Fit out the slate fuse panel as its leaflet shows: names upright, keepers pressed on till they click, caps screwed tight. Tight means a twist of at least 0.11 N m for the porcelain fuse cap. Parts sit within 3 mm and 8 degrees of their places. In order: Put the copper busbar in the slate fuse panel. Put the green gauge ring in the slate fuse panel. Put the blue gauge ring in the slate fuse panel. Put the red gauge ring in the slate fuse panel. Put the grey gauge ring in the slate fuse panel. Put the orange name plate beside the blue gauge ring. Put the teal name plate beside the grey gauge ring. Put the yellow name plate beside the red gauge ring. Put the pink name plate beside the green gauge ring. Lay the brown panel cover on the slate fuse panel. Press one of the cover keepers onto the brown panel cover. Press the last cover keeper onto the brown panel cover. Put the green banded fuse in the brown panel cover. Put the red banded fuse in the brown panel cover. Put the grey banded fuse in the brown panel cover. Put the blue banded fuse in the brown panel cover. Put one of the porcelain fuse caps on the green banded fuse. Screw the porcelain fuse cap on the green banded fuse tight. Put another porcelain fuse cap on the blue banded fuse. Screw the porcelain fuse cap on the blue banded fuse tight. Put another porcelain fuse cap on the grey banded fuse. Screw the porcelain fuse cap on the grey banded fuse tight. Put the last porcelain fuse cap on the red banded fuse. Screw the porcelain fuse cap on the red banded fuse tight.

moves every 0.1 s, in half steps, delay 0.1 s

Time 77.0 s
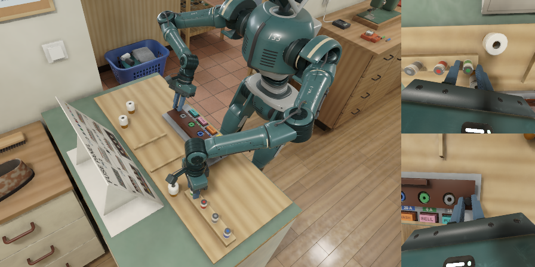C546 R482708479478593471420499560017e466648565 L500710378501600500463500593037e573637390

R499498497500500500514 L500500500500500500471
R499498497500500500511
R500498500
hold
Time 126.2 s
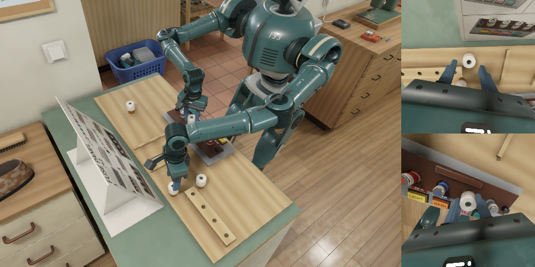C546 R499704457500600498413501549035e470652528 L483698379495600498463500593051e559633399

R502502504501616498500
R503502502501616498500
R503502502500614500500
R503502502500616500500
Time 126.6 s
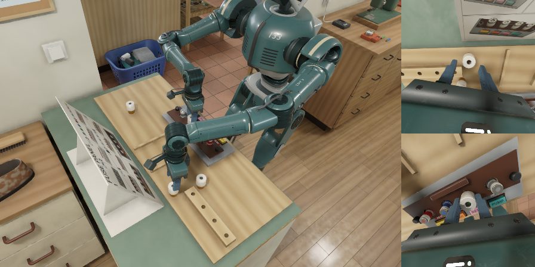C546 R498704457499600499477501597035e472657528 L483698379495600498463500593051e559633399

R503502502501616498500e506518502
R503502502501612498500
R503502502500600500500
R503502502500584500500
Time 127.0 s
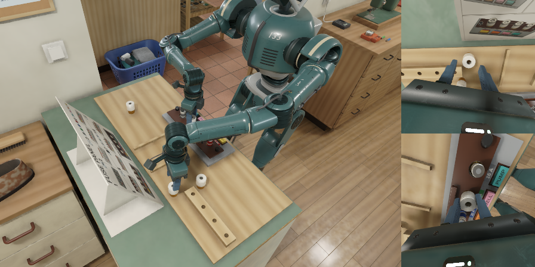C546 R497704457498600500555501584035e473660528 L483698379495600498463500593051e560633399

R503502502500550500500
hold
hold
hold
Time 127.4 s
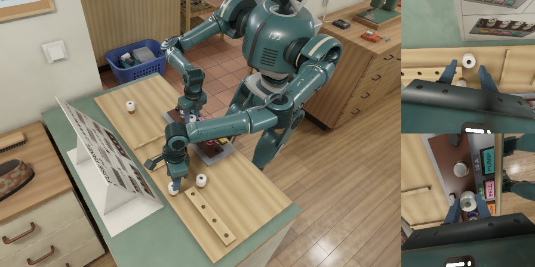C546 R497704458498600501577501563035e474662528 L483698379495600498463500593051e560633399

R503500502500498500514
R503500502500498500511
hold
R500500500
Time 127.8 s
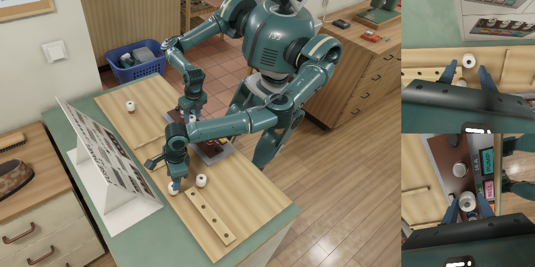C546 R497704458498600501577501564046e474662528 L483698379495600498463500593051e560633399

R499500497498482499500 L499508502
R501500498500452500500 L499524504
R500500500500422500500 L501538506
R500500500500400500500 L502546504
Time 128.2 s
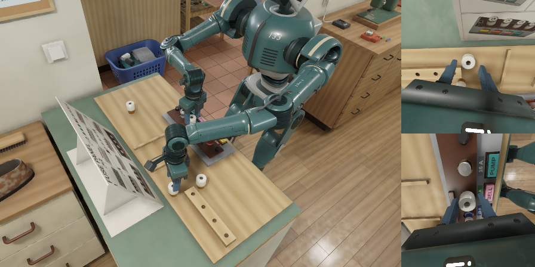C546 R497704458499600500554501584046e473660528 L483702380495600498463500593051e559635399

R498500499500390500500 L502542501
R500500500500386500500 L500532500
R499500502500384500500 L498518499
R500500500500384500500
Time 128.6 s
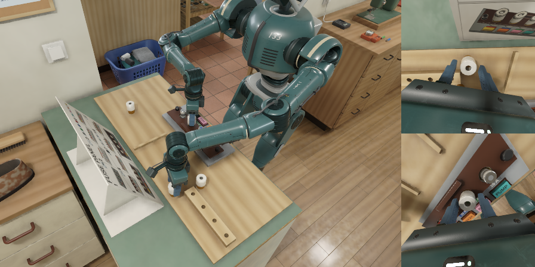C546 R498704457499600499477501597046e471655528 L483709380495600498463500593051e559639400

R500498500500386500500
R500500500500384500500
R500500500500384500500
R500500500500384500500 L500500500
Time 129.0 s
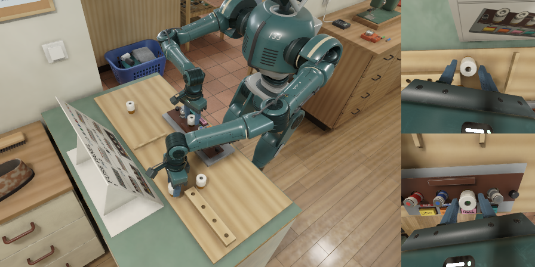C546 R499704458500600499412501548046e470651528 L483709380495600498463500593051e558639401

R500500500500386500500
R500500500500386500500
R500500500500384500500
R500500500500384500500
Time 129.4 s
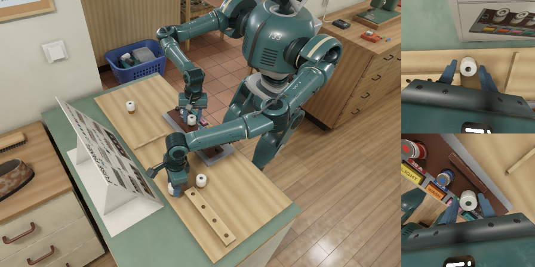C546 R499704459501600499405500469046e469648528 L483709380495600498463500593051e558639401

R500500500500384500500
R500500500500384500500
R498500499500384500500
R498500499500384500500
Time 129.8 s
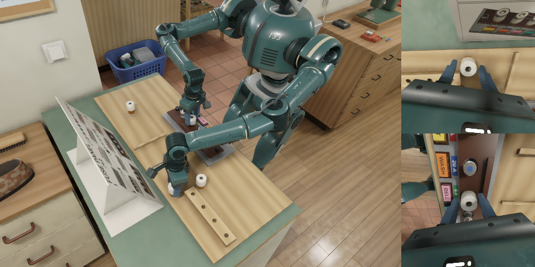C546 R499704460501600500459500409046e468645528 L483709380495600498463500593051e558639401

R500500500500386500500
R500500500500386500500
R500498500500392500500
R500500500502406501500
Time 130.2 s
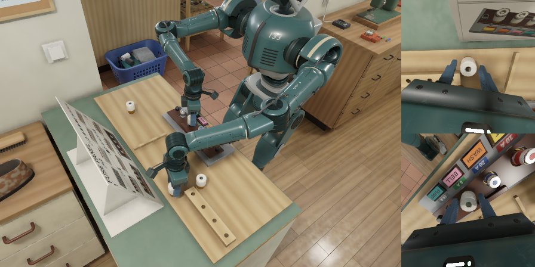C546 R497704460501600500537500407046e468642527 L483709380495600498463500593051e558639401

R500500500502434501500
R500500500500466500500
hold
hold
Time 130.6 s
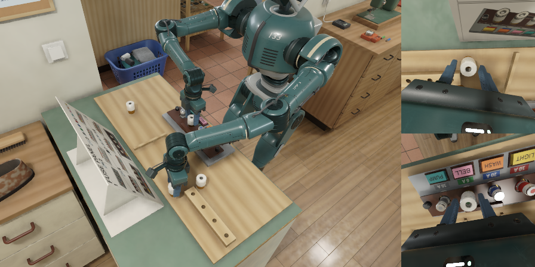C546 R497704460500600501564501423046e468641527 L483709380495600498463500593051e558639401

hold
R500500500500500500485
hold
hold
hold
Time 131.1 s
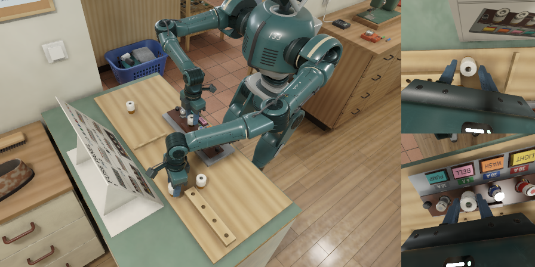C546 R497704460500600501564500423035e468641527 L483709380495600498463500593051e558639401

hold
R499500502500502500494
R499500502500518500500
R500500500500548500500
R500500500500580500500
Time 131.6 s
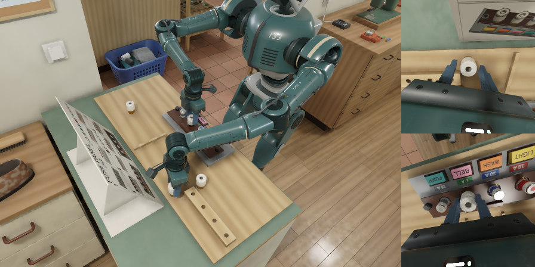C546 R497704460500600501551500414035e468642527 L483709380495600498463500593051e558639401

R499500502500600500500
R499500502500610500500
R501500503500614500500
R501500503500616500500
